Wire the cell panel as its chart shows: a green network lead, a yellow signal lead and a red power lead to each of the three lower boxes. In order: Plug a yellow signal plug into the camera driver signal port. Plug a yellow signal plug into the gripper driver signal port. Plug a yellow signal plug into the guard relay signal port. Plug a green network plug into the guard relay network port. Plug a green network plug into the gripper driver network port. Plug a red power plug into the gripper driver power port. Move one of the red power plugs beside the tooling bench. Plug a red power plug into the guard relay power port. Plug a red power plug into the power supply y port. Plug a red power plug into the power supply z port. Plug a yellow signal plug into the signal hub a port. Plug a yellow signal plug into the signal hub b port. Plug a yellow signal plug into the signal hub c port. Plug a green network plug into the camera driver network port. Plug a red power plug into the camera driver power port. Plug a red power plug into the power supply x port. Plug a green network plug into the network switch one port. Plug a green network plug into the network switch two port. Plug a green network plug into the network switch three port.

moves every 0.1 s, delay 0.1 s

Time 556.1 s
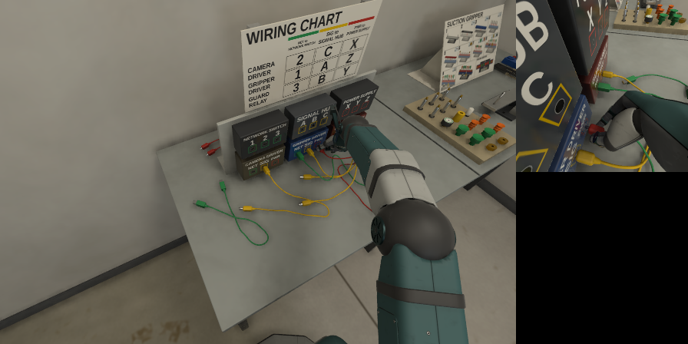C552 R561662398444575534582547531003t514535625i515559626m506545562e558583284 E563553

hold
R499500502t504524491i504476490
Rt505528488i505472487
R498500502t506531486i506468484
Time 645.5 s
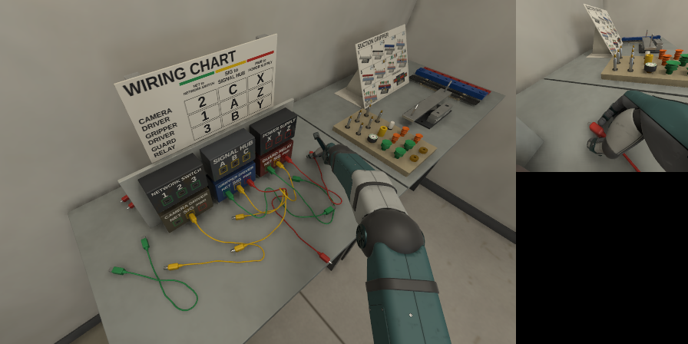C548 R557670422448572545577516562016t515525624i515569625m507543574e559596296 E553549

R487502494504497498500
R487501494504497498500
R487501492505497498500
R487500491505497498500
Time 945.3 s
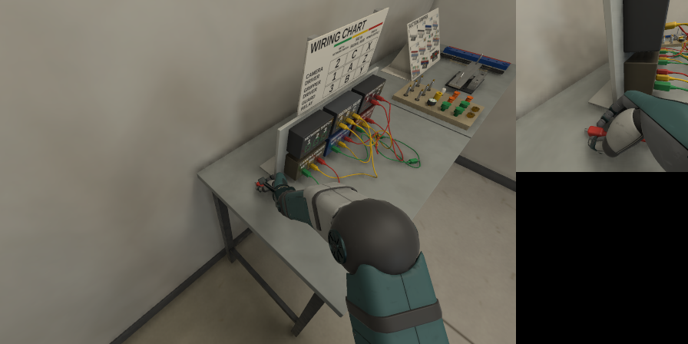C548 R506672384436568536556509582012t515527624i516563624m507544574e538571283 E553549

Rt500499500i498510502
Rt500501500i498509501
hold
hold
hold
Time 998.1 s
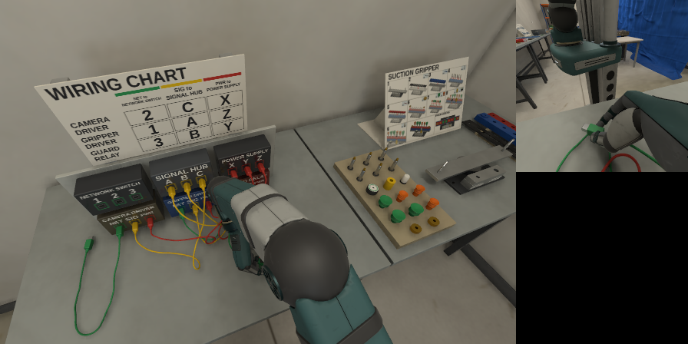C548 R509664309565576495473516405002t515536624i516559625m506545563e517573276 E553549

R498495498506505497500
R498495498507505498500
R497495497507506497500
R497495497507506497500
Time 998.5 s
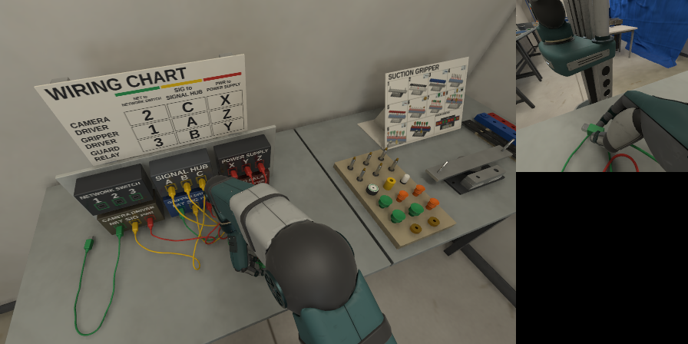C548 R508662308567574497467526409002t515536624i516559625m506545563e518569274 E553549

R497496497507506497500
R497496497507506498500
R497496496507507497500
R497497497507507497500
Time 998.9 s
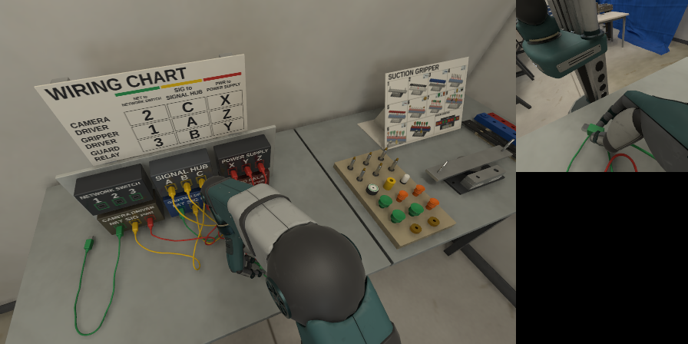C548 R506660307570571498461537416002t515536624i516559625m506545563e518566271 E553549

R496497498507507498500
R496496498507507498500
R496496498507508498500
R496497499507508498500
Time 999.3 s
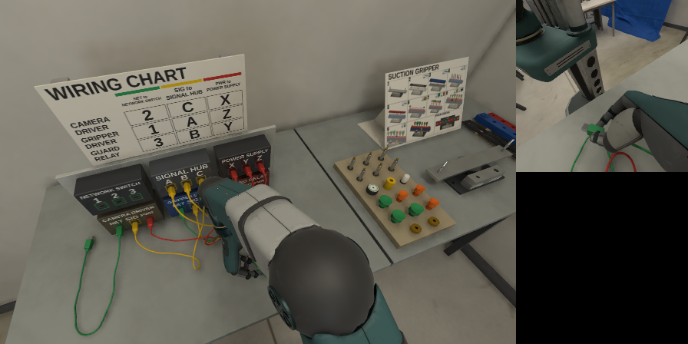C548 R505659306573569498454547425002t515536624i516559625m506545563e518563269 E553549

R496496498507508498500
R496496498507508498500
R496497498506508498500
R496497498506507498500
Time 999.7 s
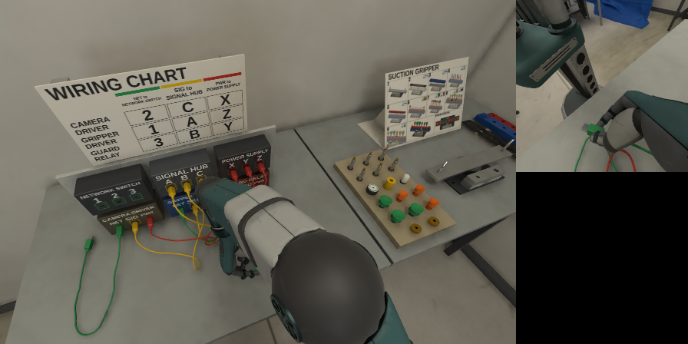C548 R503657305574567496447555436002t515536624i516559625m506545563e519560266 E553549

R496497498506507499500
R496497498506507499500
R496497499505508498500
R496497499504508498500
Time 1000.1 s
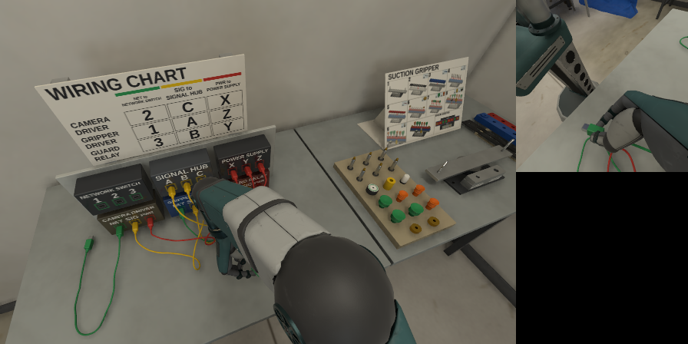C548 R501656304575565494442562446002t515536624i516559625m506545563e519558264 E553549

R496497499505507499500
R496496499505507499500
R496496499504507499500
R495497499504507499500
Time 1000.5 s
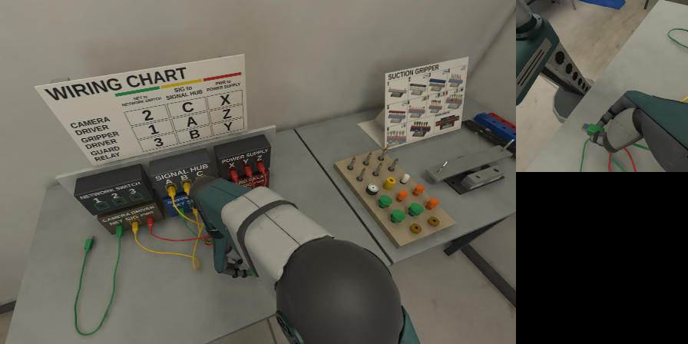C548 R499655304576564490438566457002t515536624i516559625m506545563e520557263 E553549

R495497499504507499500
R496496499504508499500
R496496500504508499500
R496497499504507499500
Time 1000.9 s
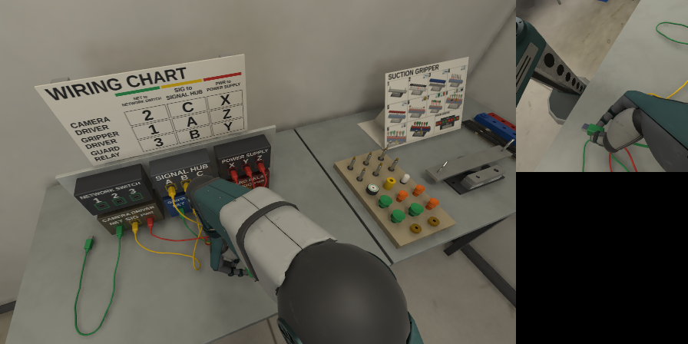C548 R497653303576563486436570468002t515536624i516559625m506545563e520556261 E553549

R496497499504507500500
R496497499504507500500
R496496500504507499500
R495496499503507499500
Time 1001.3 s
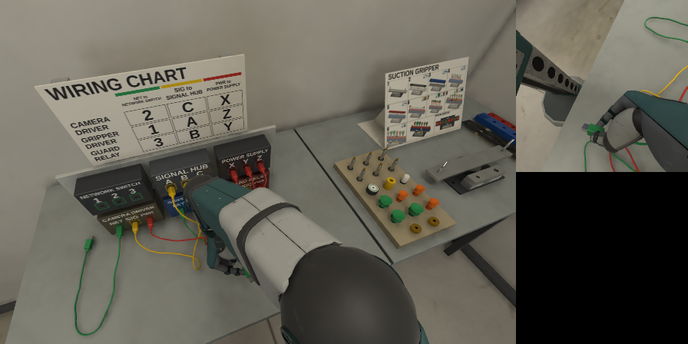C548 R495652303575564482434572479002t515536624i516559625m506545563e520554260 E553549

R495497499504507499500
R495497499504507500500
R495497500503506500500
R495497500503506500500
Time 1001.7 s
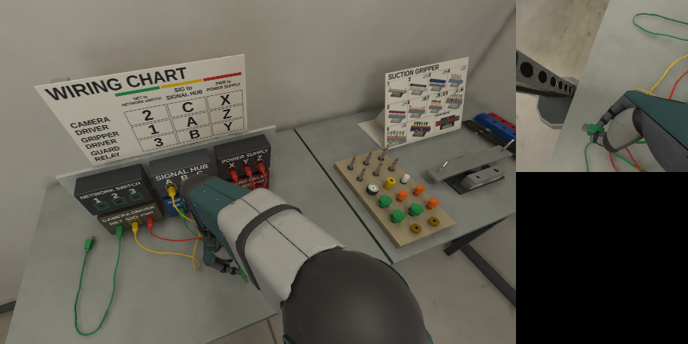C548 R493651302573564477433573490002t515536624i516559625m506545563e520553258 E553549

R495497500503507500500
R496496499503507500500
R495496499503507500500
R495497499503507500500
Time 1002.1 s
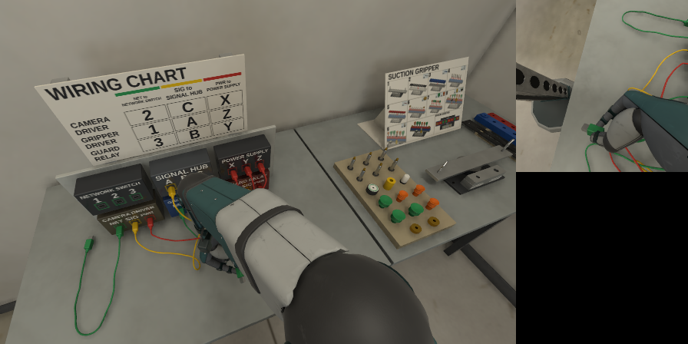C548 R491649302571565473433574499002t515536624i516559625m506545563e521553257 E553549

R495498499503507500500
R495498499503507500500
R495498498502506500500
R495497499502506500500
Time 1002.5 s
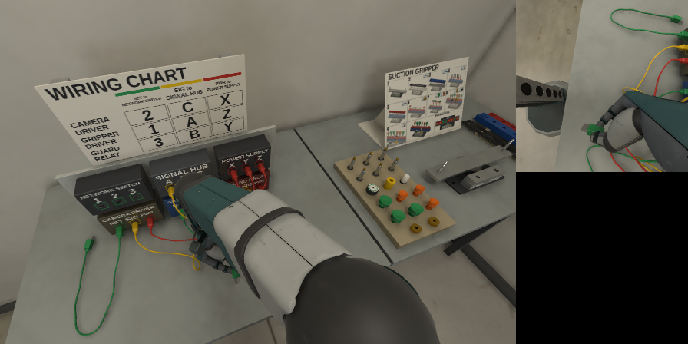C548 R488649301569566469433574509002t515536624i516559625m506545563e521552256 E553549

R496497499502507500500
R496497499503507500500
R496498499503507500500
R495498500502507500500
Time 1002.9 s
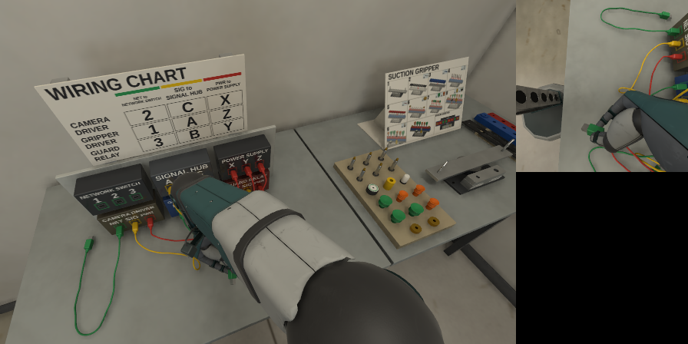C548 R486648301566567465435574518002t515536624i516559625m506545563e521551255 E553549

R495498500502507500500
R495498499502506500500
R495497498502506500500
R495497499502507500500
